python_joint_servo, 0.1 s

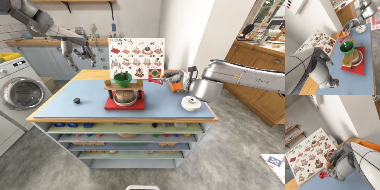R joints 71 74 -55 131 -149 56 -29, 617 -114 122, 48 81 -34, 86 -51 0, 16, tips 15 32 134, 26 65 135, 7 63 135, -11 47 60. L joints 122 92 -90 124 118 -60 12, 526 251 223, 0 0 -100, -71 71 0, 31, tips 13 -18 134, 16 -83 136, 7 -47 80, -11 -44 71. Torso joints 554. Camera 140 1 383, 77 1 -63, 2 -100 0
right.servo_j([1.233, 1.289, -0.966, 2.287, -2.595, 0.973, -0.504])
right.gripper.move(0.016)
right.move_thumb(0.015, 0.032, 0.134)
right.move_index(0.026, 0.065, 0.135)
right.move_middle(0.007, 0.063, 0.135)
right.move_ring(-0.011, 0.047, 0.060)
left.servo_j([2.132, 1.609, -1.575, 2.156, 2.057, -1.050, 0.206])
left.gripper.move(0.031)
left.move_thumb(0.013, -0.018, 0.134)
left.move_index(0.016, -0.083, 0.136)
left.move_middle(0.007, -0.047, 0.080)
left.move_ring(-0.011, -0.044, 0.071)
torso.move(0.554)

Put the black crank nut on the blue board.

right.servo_j([1.203, 1.277, -0.971, 2.292, -2.636, 0.975, -0.491])
right.gripper.move(0.001)
right.move_thumb(0.012, 0.050, 0.128)
right.move_index(0.025, 0.055, 0.132)
right.move_middle(0.006, 0.054, 0.131)
right.move_ring(-0.011, 0.046, 0.060)
left.servo_j([2.131, 1.610, -1.576, 2.157, 2.057, -1.049, 0.207])
left.gripper.move(0.030)
left.move_thumb(0.014, -0.018, 0.134)
